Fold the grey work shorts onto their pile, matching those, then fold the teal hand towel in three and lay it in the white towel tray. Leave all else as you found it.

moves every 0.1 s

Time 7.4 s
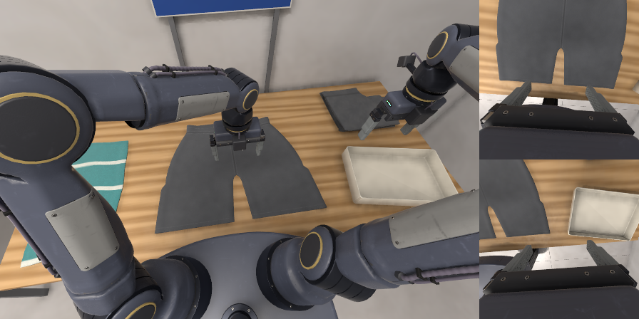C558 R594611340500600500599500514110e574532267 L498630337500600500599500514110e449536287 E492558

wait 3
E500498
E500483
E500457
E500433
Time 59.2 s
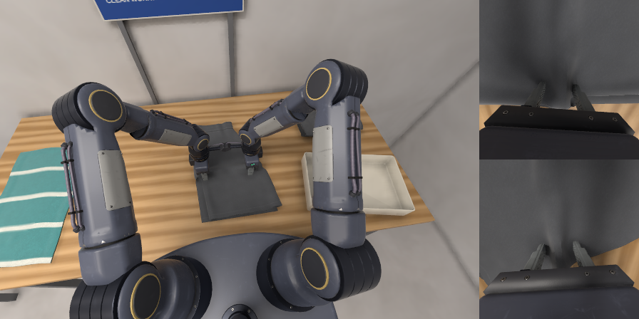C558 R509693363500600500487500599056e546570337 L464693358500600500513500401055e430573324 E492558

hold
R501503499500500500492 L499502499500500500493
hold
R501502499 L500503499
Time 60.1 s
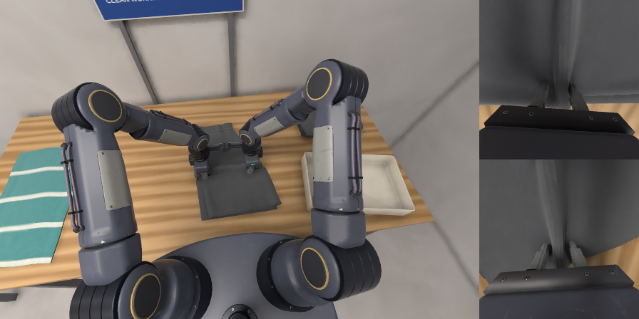C558 R509693364500600500487500599042e546570337 L464693358500600501512500401041e430573324 E492558

R501502498500500500492 L499503498500499500493
hold
R501503499500500499493 L500502498499500500492
hold
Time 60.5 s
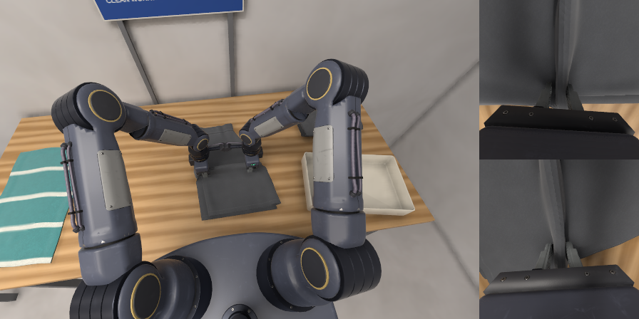C558 R509693363500600500487500599028e546570337 L464693358500600500513500401028e429573324 E492558

R500502499500501500492 L499503499500500501492
hold
R501502499500500500492 L499502498500500500492
R501503499
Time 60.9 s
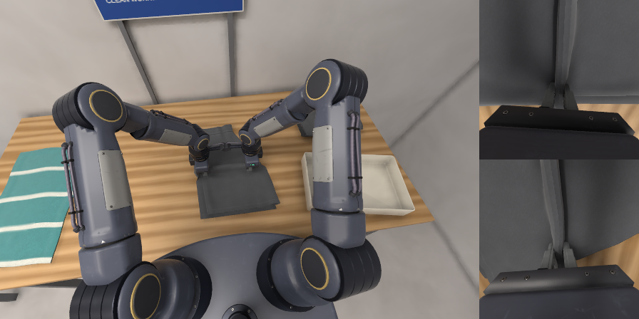C558 R509693363500600500487500599015e546570337 L464693358500600500513500401015e430573324 E492558

R501503500500500500492 L499503499500500500493
R501502500
R501503500500500500494 L499503498499500500494
R500503500500500500494 L499503498499500500494
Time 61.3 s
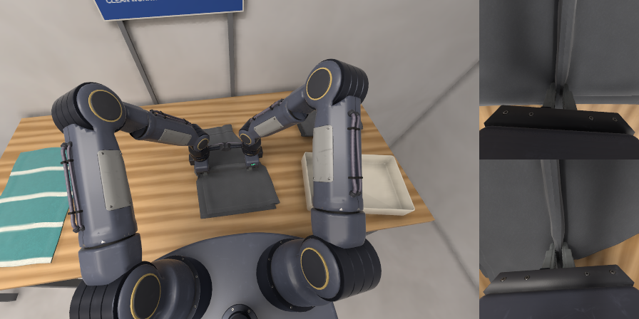C558 R509693363500600500487500599011e546570338 L464693358500600501513501401012e430573324 E492558

R500503500500500500495 L499503498500500501494
R501502500500500500495 L499503498500500501500
L498503498499500500495
R501502500 L498503498499500500495
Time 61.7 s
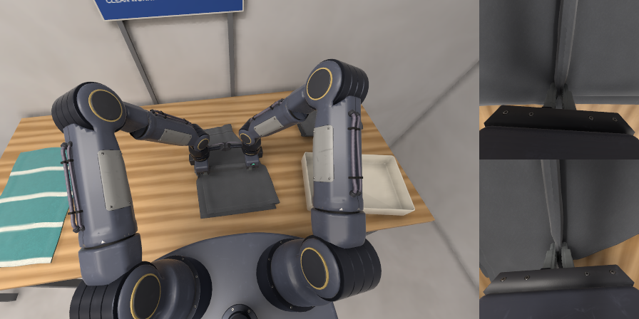C558 R509693363500600499487501599009e546570338 L465693358500600501513501401010e430573324 E492558

L498503498499500500495
hold
hold
hold
hold
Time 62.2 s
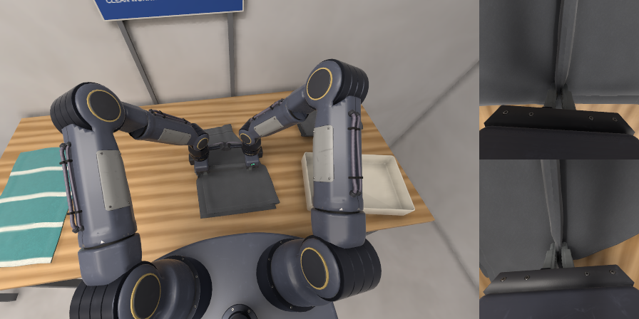C558 R509693363500600499487501599009e546570338 L465693358501600500513500401009e429573324 E492558

R501500500 L498501498
R501497500 L498498498
R501491500 L498493498
R500485500 L499487498500500501500
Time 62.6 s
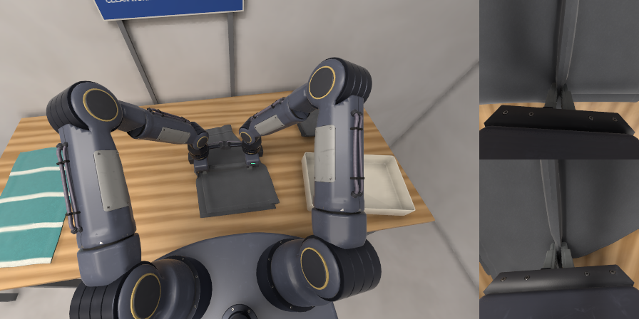C558 R509691363500600500487500599008e547569336 L464690358501600500513500401008e429571322 E492558

R500480500501500500500 L499482498
R500478500 L499478499
R500477500 L499477499
R501477500 L499477499
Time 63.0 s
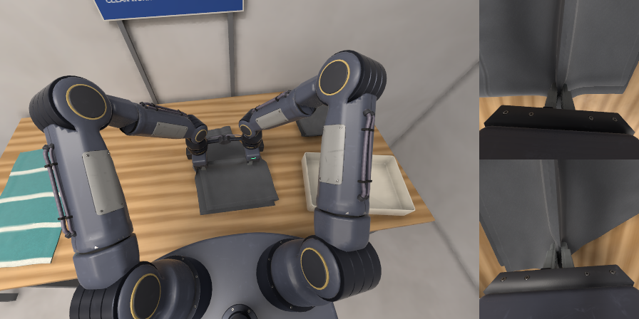C558 R509681364500600500487500599008e549564333 L464681358500600500513500401007e428566319 E492558

R501477500 L500477499
R501478500 L499478499499500501500
R500477500 L499478500
R500477501 L500478500
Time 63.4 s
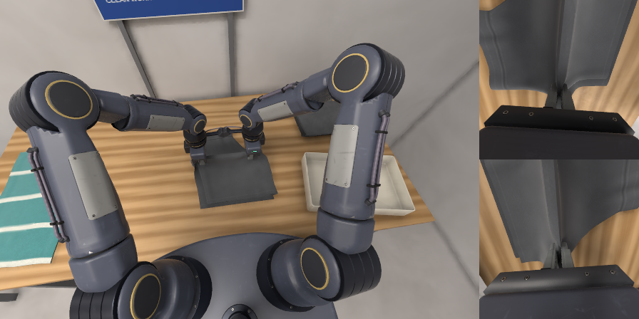C558 R509672364499600500487500599008e552558329 L464672358499600500513500401007e426561315 E492558

R500480500 L499480500
R501483500 L499483499
R500487500 L500488499
R500492500 L500492499
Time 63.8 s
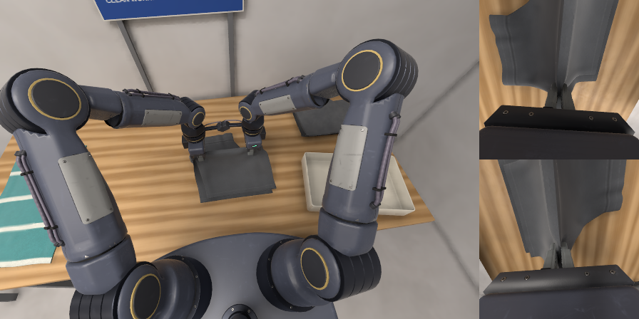C558 R509666364500600500487500599008e554555326 L464666358499600500513500401007e425558312 E492558

R501496500501500499500
hold
hold
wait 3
R500497499 L499496499
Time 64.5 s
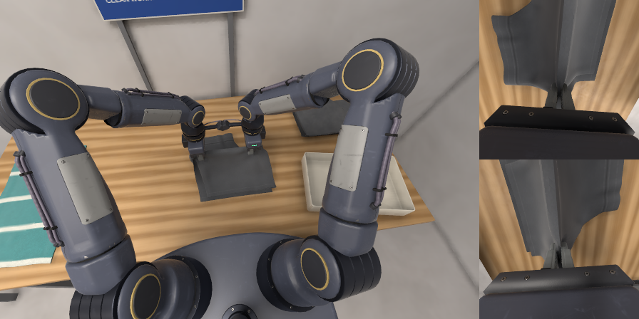C558 R509665364500600501487499599008e554554325 L464665358499600500513500401007e425557311 E492558

R500493499501501500500 L500492499501500500500
R500486499502501500500 L500486499503500500500
R500481499503500500500 L500481499504500501500
R500477500504500501500 L500477500504500501500
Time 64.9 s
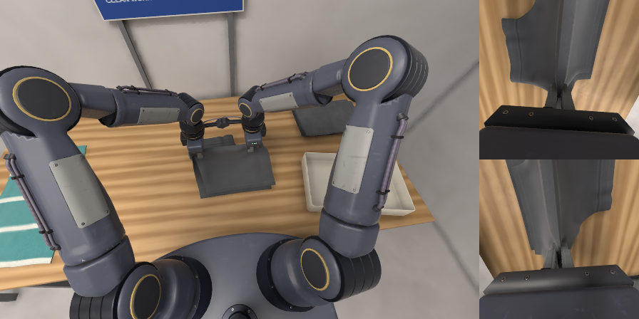C558 R509660364500600503488497599008e555551322 L464660358499600503513503401007e425554308 E492558

R500476501504500501500 L500475501504501501500
R499474501505500501500 L500474502505501500500
R499474501505500500500 L500474502505500500500
R499475502504500500500 L500475503505500500500
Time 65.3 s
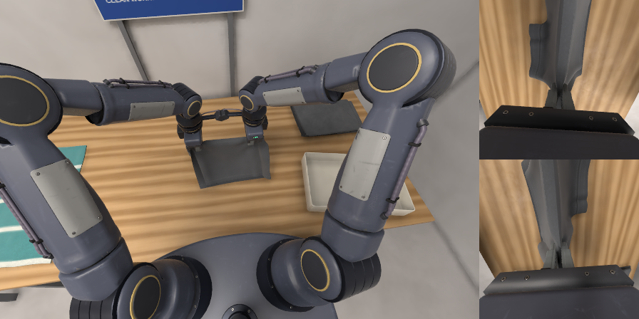C558 R509650365499599510488490599008e557546316 L464650359499600510512510401007e424549302 E492558

R499475503504500501500 L500475504505500501500
R499476504505500501500 L500475504504500501500
R499476504505500500500 L500475504504500501500
R499478504504500500500 L499478505505500500500
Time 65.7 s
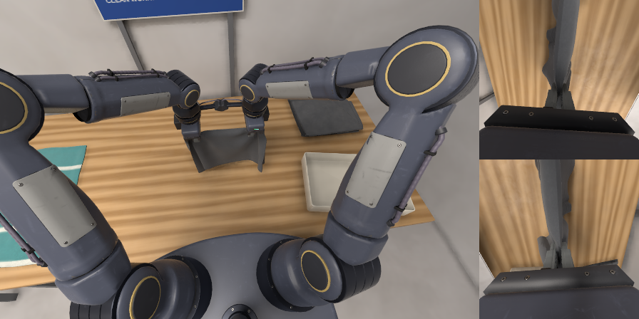C558 R508640367498599517488483598008e558542310 L464640361498599516512516402007e424545296 E492558

R499478505505500501500 L499479506506500501500
R499478506507500501500 L499478507507500501500
R499478508509500501500 L499477508508500501500
R498478512509500501500 L498477512509500501500
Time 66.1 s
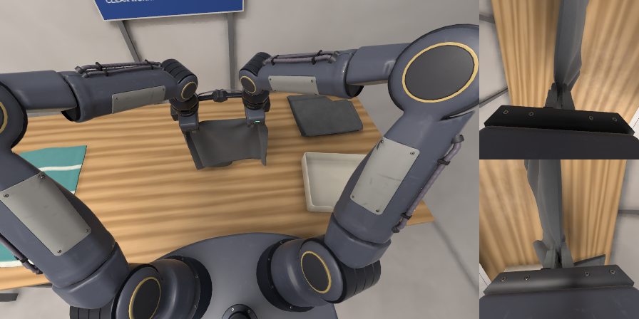C558 R508631370497597526488474596008e560540305 L464631365497597526512526404007e424541291 E492558

R498477515510500501500 L498477515510500501500
R498479517510500501500 L498479518510500501500
R497480519510500502500 L497480519510500502500
R497481521510500502500 L497482520510500502500
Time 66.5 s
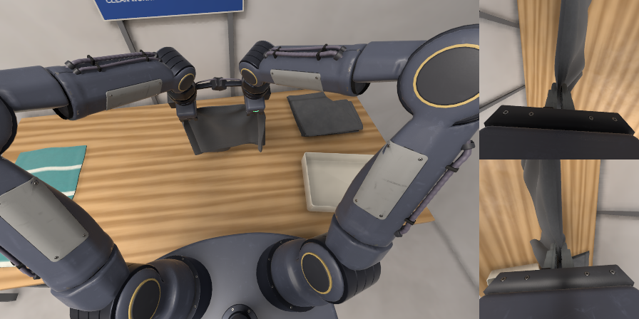C558 R507622378495592539489460591008e560538302 L462622373495592539512539409007e425540289 E492558

R498484521509500501500 L498484521510500501500
R497487521509500501500 L497487521509500501500
R497489521509500501500 L497489521509500501500
R497491521509500501500 L497491521509500501500
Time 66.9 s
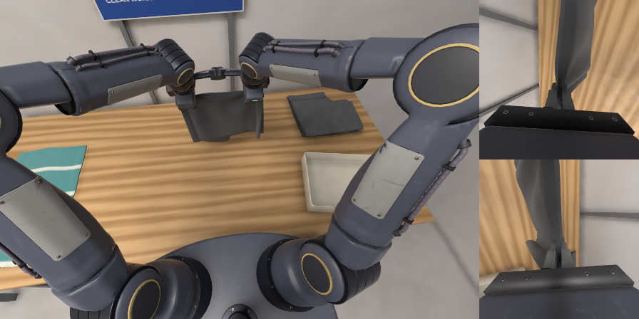C558 R506617388493586551489449585008e559538303 L461617382494586551511551415007e426540289 E492558

R497491521508501501500 L497491521509500501500
R497492522508500501500 L496491523508500501500
R497493524508500501500 L497492523508500502500
R497494525508500501500 L497494525509500502500
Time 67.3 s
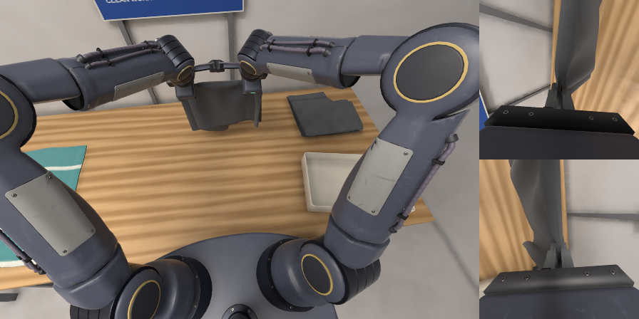C558 R505614398493580560490440579007e556539306 L460613392492580560510561421007e428541292 E492558

R497494526509500501500 L497494526509500501500
R497495523508500501500 L497496523507500501500
R497496520507500501500 L497496520507500501500e501507512
R498498514505500501500 L498498514e500506509
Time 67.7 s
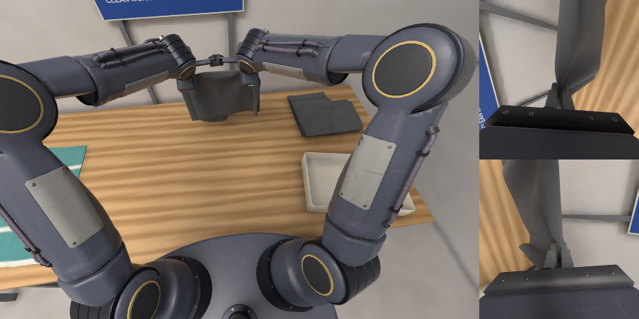C558 R503612408492573568491431572007e553541310 L459612402491573568509569428007e429544297 E492558

R498499508 L498498508503500500500
L500499503502500500500
R500498500 L500498500
R501498499501500500500 L500498498501500500500
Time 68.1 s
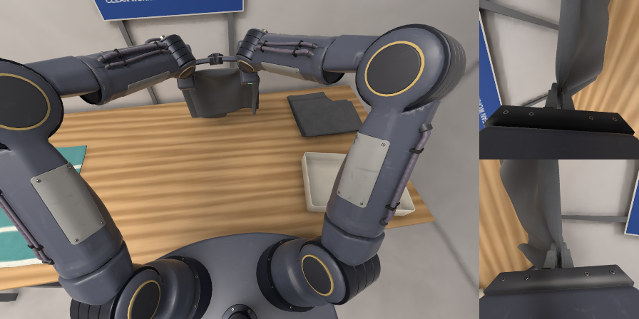C558 R503612411491571570491430571007e552542311 L458612405491571570509570430007e430544298 E492558

hold
L500499499
hold
hold
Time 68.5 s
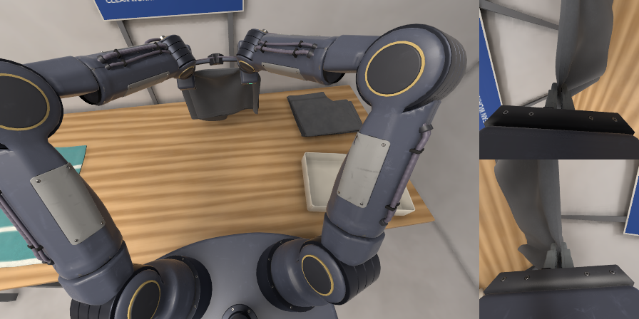C558 R503612411491571570491429570007e552542311 L458612405491571570509571430007e430544298 E492558

hold
hold
hold
hold
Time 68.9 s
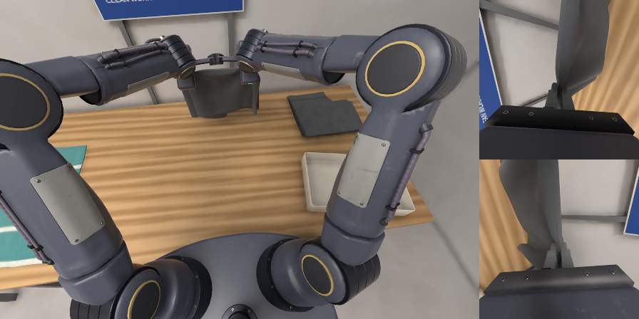C558 R503612411491571570491430570007e552542311 L458612405491571570509571430007e430544298 E492558

hold
hold
hold
hold
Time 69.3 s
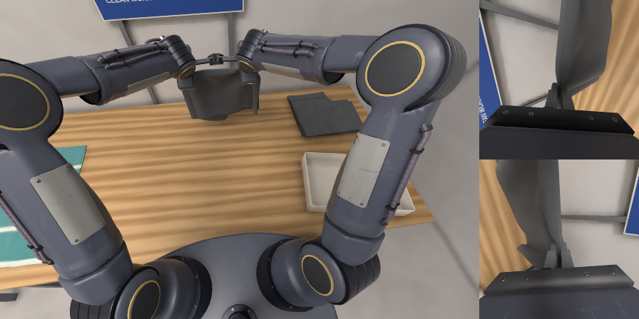C558 R503612411491571570491430570007e552542311 L458612405491571570509571430007e430544298 E492558

hold
hold
hold
hold
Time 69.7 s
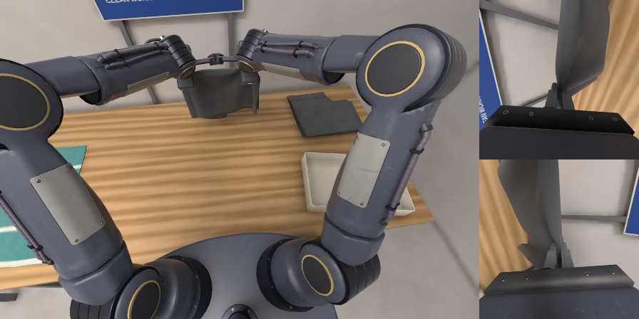C558 R503612411491571570491430570007e552542311 L458612405491571570509571430007e430544298 E492558

hold
hold
hold
hold
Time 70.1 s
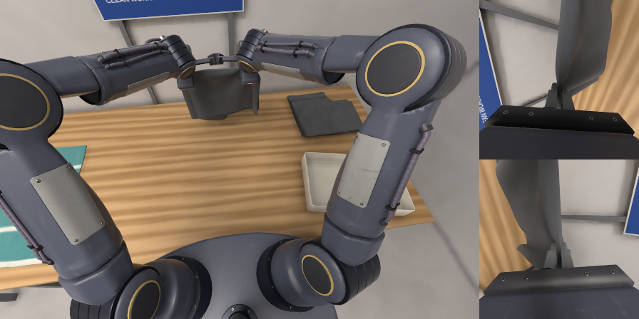C558 R503612411491571570491430570007e552542311 L458612405491571570509571430007e430544298 E492558

hold
hold
hold
hold
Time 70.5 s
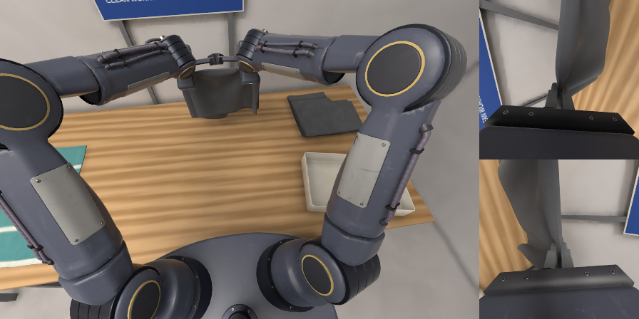C558 R503612411491571570491430570007e552542311 L458612405491571570509571430007e430544298 E492558

B500495500
B500487500
R502499499 B501476500
R503499499 B501466500
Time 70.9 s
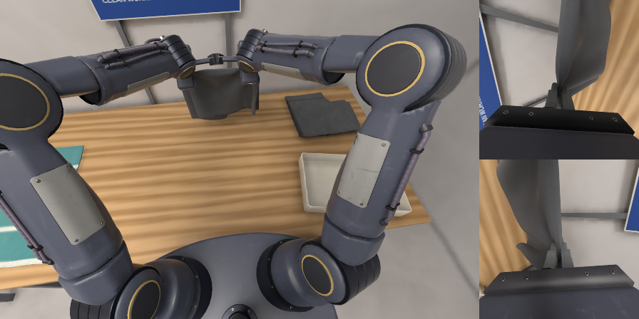C558 R503612411491571570491429570007e553542311 L459612405491571570509571430007e431544298 E492558

B501456500
B501448500
B501443500
B502436500
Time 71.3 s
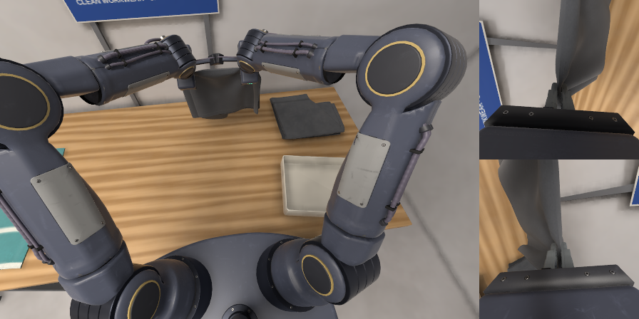C558 R503612411491571570491429570007e553542311 L459612405491571570509571430007e430544298 E492558

B502433499
B502431499
B501432500
B501433500
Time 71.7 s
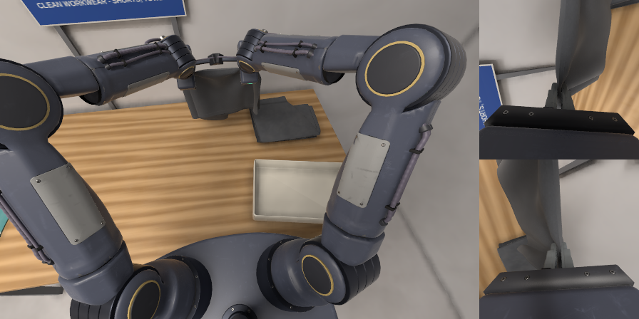C558 R503612411491571570491430570007e555542311 L458612405491571570509571430007e433544298 E492558

B501435500
B502441499
B502446500
B501454500
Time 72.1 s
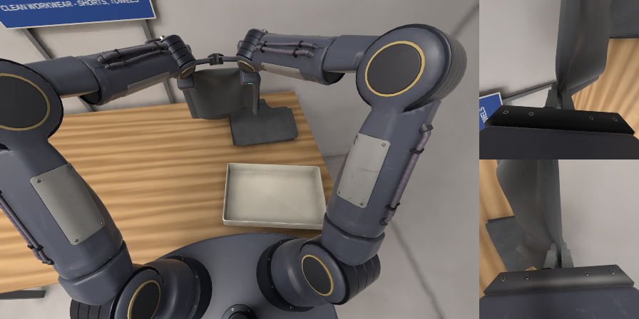C558 R503612411491571570491429570007e552542311 L458612405491571570509571430007e429544298 E492558

B500463500
B500473500
B501483500
hold
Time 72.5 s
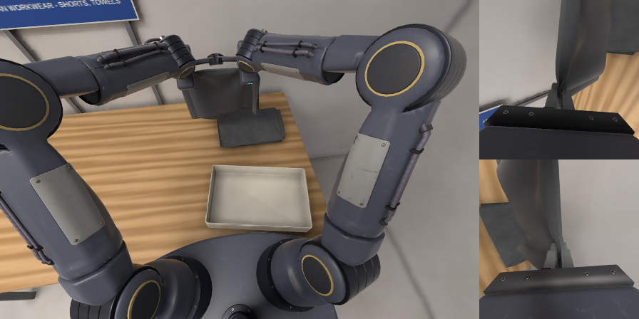C558 R502612411491571570491429570007e551542311 L458612405491571570509571430007e428544298 E492558

hold
hold
hold
hold
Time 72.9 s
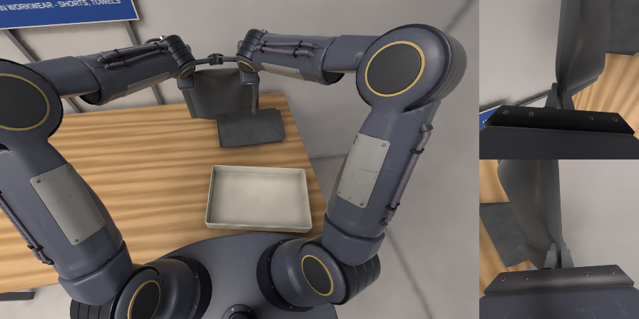C558 R503612411491571570491429570007e552542311 L458612405491571570509571430007e430544298 E492558

hold
hold
hold
hold
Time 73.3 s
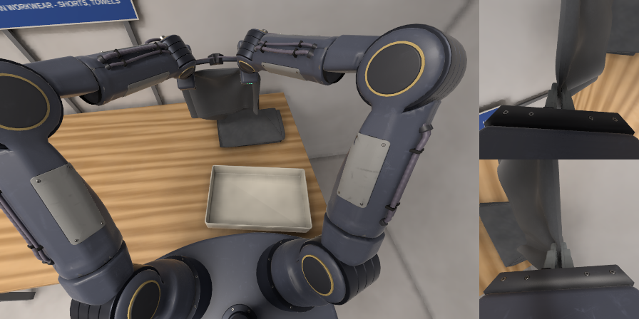C558 R503612411491571570491430570007e552542311 L458612405491571570509571430007e430544298 E492558

hold
hold
hold
hold
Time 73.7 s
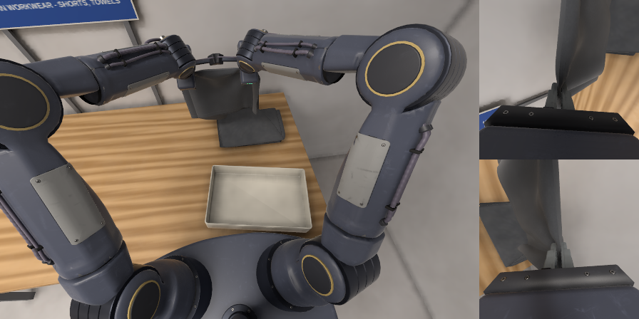C558 R503612411491571570491430570007e552542311 L458612405491571570509571430007e430544298 E492558

hold
hold
hold
hold
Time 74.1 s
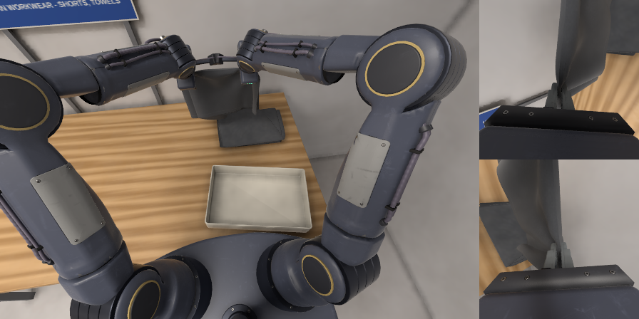C558 R503612411491571570491430570007e552542311 L458612405491571570509571430007e430544298 E492558

hold
hold
hold
hold
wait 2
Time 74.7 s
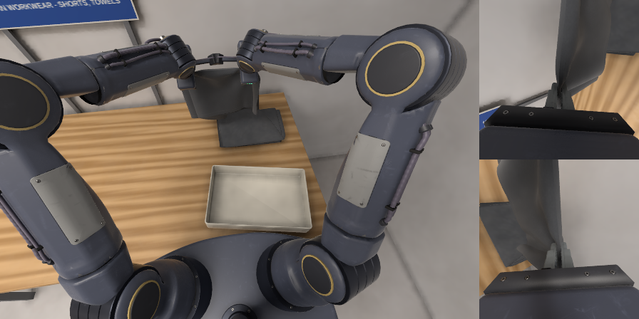C558 R503612411491571570491430570007e552542311 L458612405491571570509571430007e430544298 E492558

hold
hold
R503499502 L503499502501500500500
R506499507501500500500 L506499507
R511499515502500500500 L511499515502500500500
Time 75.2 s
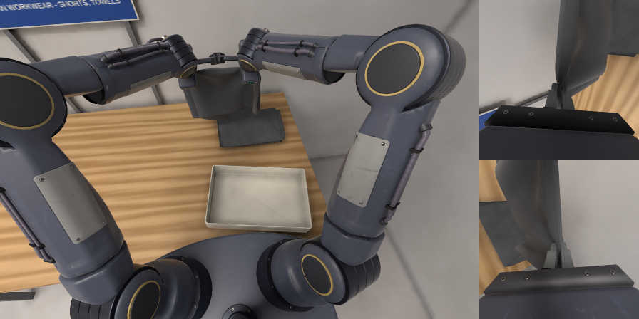C558 R504612412491571570491429570007e553543312 L460612407491571570509571430007e431545300 E492558

R516500521503500500500 L516499521504500501500
R520500526504500501500 L519500526504500501500
R521500528505500501500 L521500527504500500500
R521500528505500501500 L520500528505500500500
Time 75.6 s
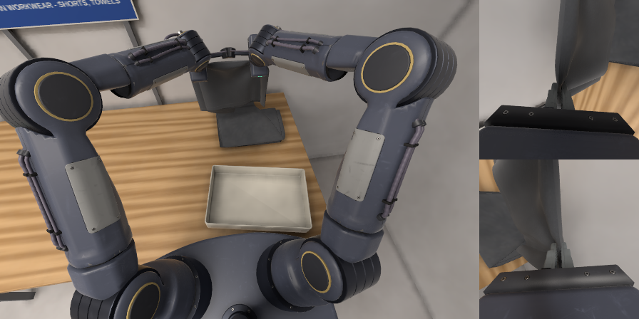C558 R512612423491567574492426566007e555546316 L467613417491567573508574433007e437551308 E492558

R520501527505500501500 L520500527506500501500
R518501525505500501500 L518501525505500501500
R517501524505500500500 L517501524505500501500
R515501523504500500500 L515501523505500500500
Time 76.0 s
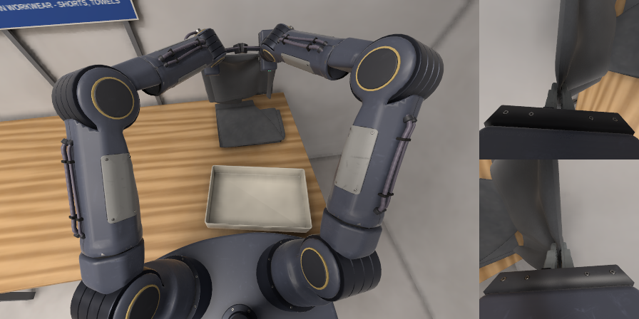C558 R520614435490562578492422562007e557551321 L475614429490563577508578438007e446558315 E492558

R515502522504500500500 L515502522505500500500
R514503520505500501500 L513503520505500500500
R512502518505500501500 L512503518505500501500
R510503517505500501500 L510502517505500501500
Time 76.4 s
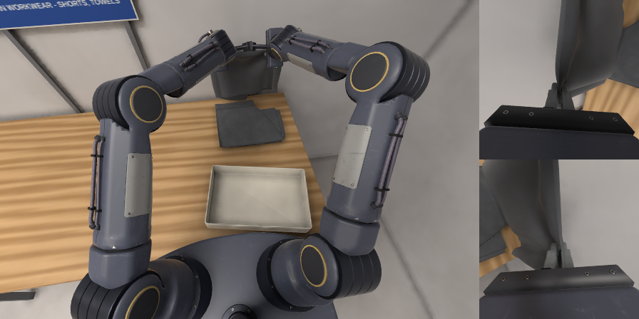C558 R526615444489557581493418557007e559557326 L481615438489558581507582443007e453567321 E492558

R508503516505500500500 L508503516505500501500
R507504514504500500500 L507504514505500500500
R506504513504500501500 L506505513505500500500
R506508512504501501500 L505507512504500500500
